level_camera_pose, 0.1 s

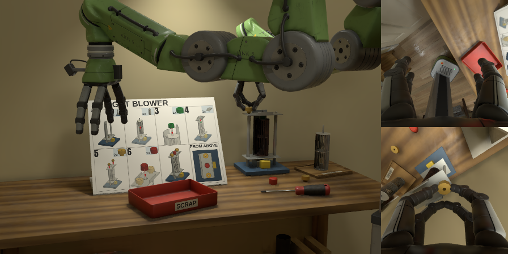R 208 217 1623, 5 99 14, -95 0 30, 19, tips 19 -18 146, 18 18 146, -18 5 141, -18 -5 141. L -201 185 1074, 0 100 0, 30 0 96, 126, tips 18 74 147, 18 -74 147, -18 -74 147, -18 74 147. Base. Camera 1298, 0 18 98, 100 0 0
R552554656505599514405500530019t500500500i500500500m500500500r500500500 L450546518500600500530500596126t500500500i500500500m500500500r500500500 B500500500

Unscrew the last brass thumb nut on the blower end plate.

R550554656497599515402500480005t500526487i500462479m500477486r500523486
